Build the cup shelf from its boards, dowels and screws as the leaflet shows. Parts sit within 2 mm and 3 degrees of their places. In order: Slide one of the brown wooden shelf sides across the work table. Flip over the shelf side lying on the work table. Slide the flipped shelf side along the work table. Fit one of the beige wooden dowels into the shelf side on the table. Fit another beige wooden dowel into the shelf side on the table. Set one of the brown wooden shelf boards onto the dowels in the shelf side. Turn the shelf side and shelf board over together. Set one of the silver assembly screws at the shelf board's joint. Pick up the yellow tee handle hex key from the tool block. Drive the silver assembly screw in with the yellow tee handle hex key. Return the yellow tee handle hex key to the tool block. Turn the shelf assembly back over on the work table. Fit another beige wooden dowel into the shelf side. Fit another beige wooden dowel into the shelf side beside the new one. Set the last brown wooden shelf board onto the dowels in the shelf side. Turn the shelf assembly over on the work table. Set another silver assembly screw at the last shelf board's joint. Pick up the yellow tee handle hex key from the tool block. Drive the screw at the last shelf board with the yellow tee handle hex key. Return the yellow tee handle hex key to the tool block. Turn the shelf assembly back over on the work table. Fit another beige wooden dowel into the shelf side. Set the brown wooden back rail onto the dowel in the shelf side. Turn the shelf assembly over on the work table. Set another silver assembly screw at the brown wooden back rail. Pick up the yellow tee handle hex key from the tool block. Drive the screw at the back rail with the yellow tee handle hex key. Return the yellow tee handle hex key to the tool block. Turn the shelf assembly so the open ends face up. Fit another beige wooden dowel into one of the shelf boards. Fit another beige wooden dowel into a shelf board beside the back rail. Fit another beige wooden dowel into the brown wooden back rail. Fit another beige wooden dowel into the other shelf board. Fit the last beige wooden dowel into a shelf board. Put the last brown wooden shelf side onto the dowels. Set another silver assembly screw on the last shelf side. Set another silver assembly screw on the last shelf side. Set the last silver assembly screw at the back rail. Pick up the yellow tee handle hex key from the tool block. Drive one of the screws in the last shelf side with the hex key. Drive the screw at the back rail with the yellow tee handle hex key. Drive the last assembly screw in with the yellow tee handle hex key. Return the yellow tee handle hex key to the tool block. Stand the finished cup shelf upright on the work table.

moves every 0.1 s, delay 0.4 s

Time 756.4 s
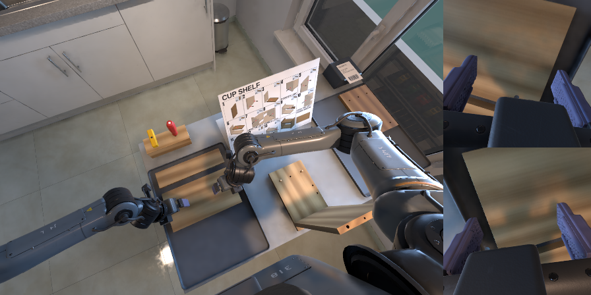C571 R505697276481598492410479462094e588616301 L455700255519598507410520461094e384595218

R499507501 L500503500
R499505501
R500503500
hold
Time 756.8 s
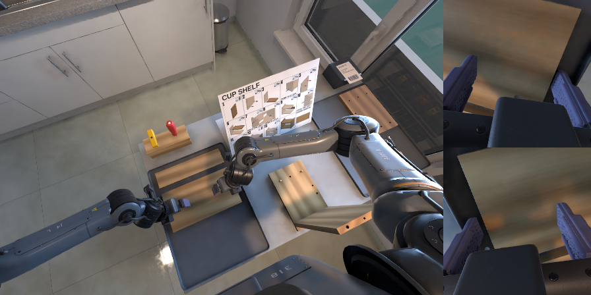C571 R504702276481598492410479462094e588618300 L455704255519598507410520461094e385597219

hold
hold
hold
hold
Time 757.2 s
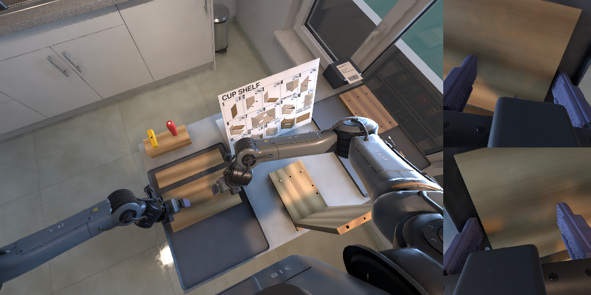C571 R504704277481598492410479462094e588619299 L455704255519598507410520461094e385598219

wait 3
R499500499 L501499500
R498499499 L502499501
R498499498500499501500 L503499501501500499500
R497500499 L503499501
R497500498499500501500 L503499501
R497499499 L504500502500500499500
R496498498 L505499502501500498500
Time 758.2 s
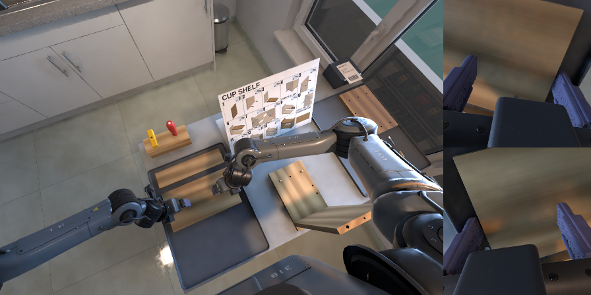C571 R504704276480598492410479461094e588619299 L456704256519598508410521461094e385598219

R495498498499500502500 L506499502
hold
hold
hold
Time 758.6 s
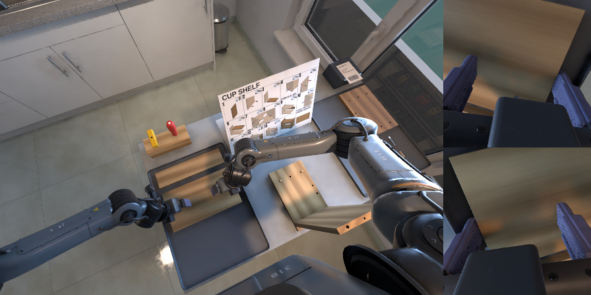C571 R503704276480598492410478461094e588619299 L456704256520598508410521461094e385598219

R494498497 L506499503
R493498497 L507498503501500497500
R492498496499500503500 L508498504
R491498496 L509498505502501496500
R490498495498500504500
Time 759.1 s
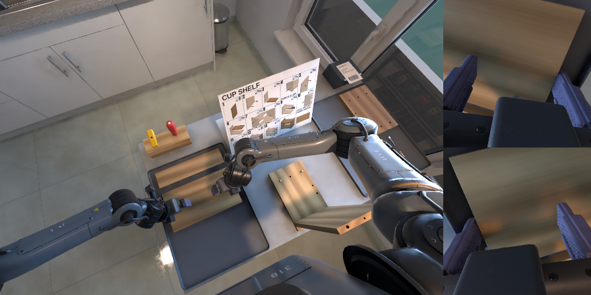C571 R503704276480598492410478461094e588619299 L456704256519598508410521461094e385598219

R489497495 L510498505502500496500
R489497495498500505500 L510497505
R489496495 L510496505
R489496495498500505500 L510493505501500497500
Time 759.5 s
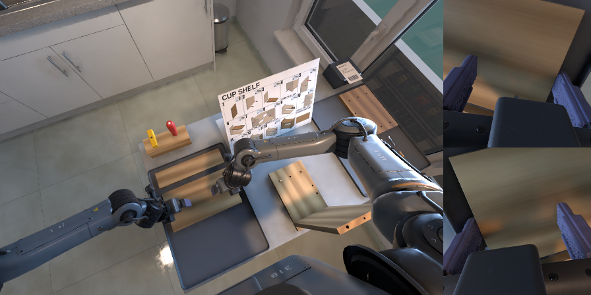C571 R503704276480598492410479461094e588619299 L456704256520598508410521462094e385598219

R489495495498500506500 L510491505501500498500
R490494495497500506500 L511491505501500498500
R490493495497500506500 L511492504
R489493495497500507500 L510492505501500497500
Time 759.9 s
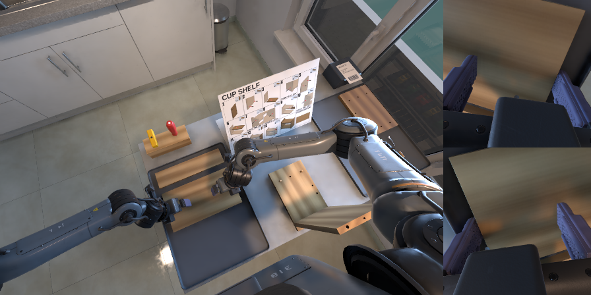C571 R503704276480598492410478461094e588619299 L456703256519598508410521461094e385598219

R487494495 L509492505501500498500
R485495494 L507493504
R482494493498500506500 L504494503502500497500
R479494491 L501496501
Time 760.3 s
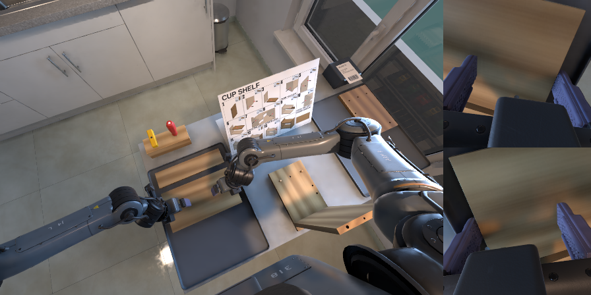C571 R503703276477597490411475462094e590618299 L456701255517598507410518461094e385597221

R479495490 L501497500
R482495492 L504497502
hold
R489496496 L511498505
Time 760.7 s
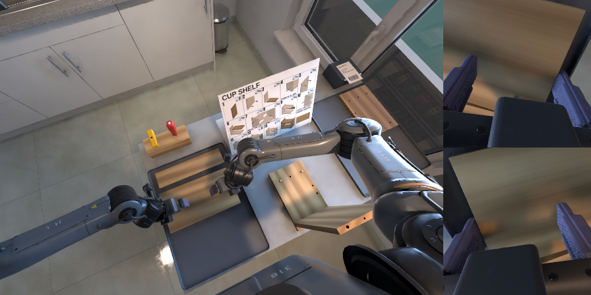C571 R501702275475596490412473462094e590619298 L454699255515599506409516461094e385595221

hold
hold
hold
hold
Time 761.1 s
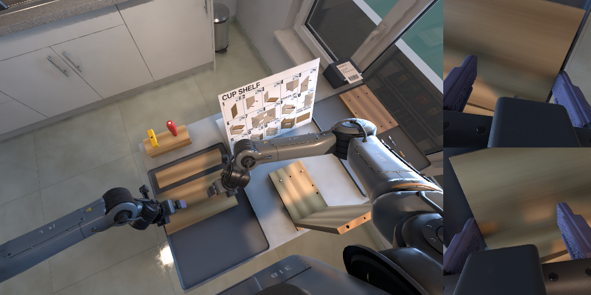C571 R499702274475596490412473462094e588620298 L452699254514599506409516461094e383594219

R483495493 L505497503
R478495490 L500497501
R475495489 L497497499
R476495489 L499497499
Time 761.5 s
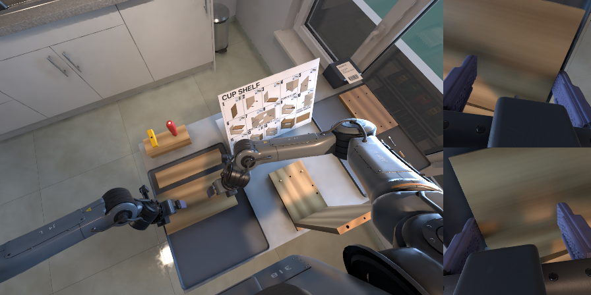C571 R499702274475596490412473462094e588620298 L452699254514599506409516461094e383595218

R477496490 L500497500
R477496490 L499498501
R476495490 L498498500
R476494490 L497498500
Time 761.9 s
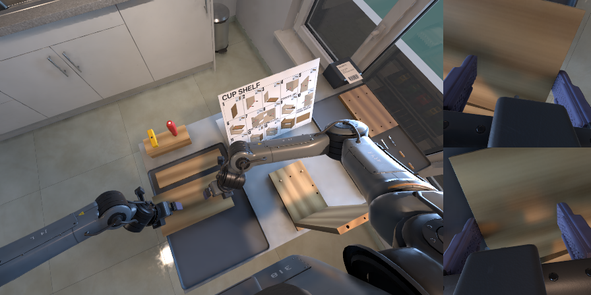C571 R495702272475596490412473462094e584621298 L447699252514599506409516461094e382593215

R476494490 L497498500e495494490
R477495489 L498498500
R477495489 L498497499
R476495489 L499497499
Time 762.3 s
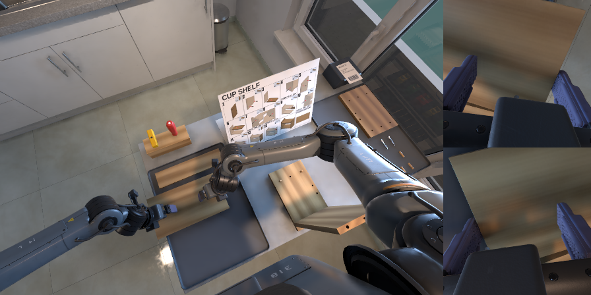C571 R490702270475596490412473462094e578623298 L442699250514599506409516461094e379592210

R476496489 L499498500
R476496490 L499498501
R476495490 L499497501
R476495490 L499497501
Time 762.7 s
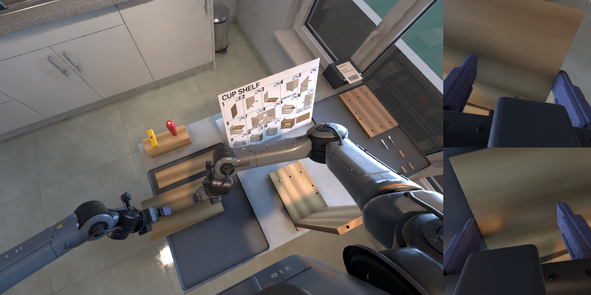C571 R484702267475596490412473462094e572624297 L437699247515599506409516461094e377589205

R479496491 L502499501
R482496492 L505500503
R486497493 L508500504
R487497494 L510500505
